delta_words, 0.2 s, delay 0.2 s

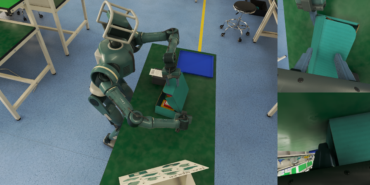R 345 1168 824, 21 57 79, -97 0 26, 0. L 254 966 916, 26 96 -11, -89 28 36, 53. Base. Camera 1215, 2 76 65, 100 -3 0

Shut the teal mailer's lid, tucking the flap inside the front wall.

R right 0 open 1 L left 21 down 33 away 10 tipnear 1 tipright 4 open 2
